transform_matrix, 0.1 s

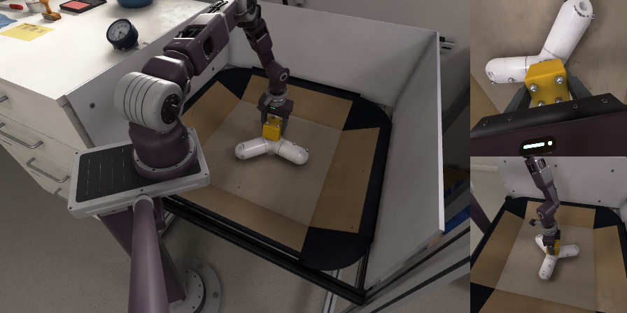R 504 278 115, 10 10 -99, -71 71 0, 65. Camera 134 -385 785, 21 63 -74, 95 -31 0
matrix: -0.702 -0.706 0.099 0.504 -0.699 0.709 0.098 0.278 -0.139 -0.001 -0.990 0.115; gripper: 0.065

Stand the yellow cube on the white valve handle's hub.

matrix: -0.702 -0.706 0.099 0.504 -0.699 0.709 0.098 0.279 -0.139 -0.001 -0.990 0.113; gripper: 0.105
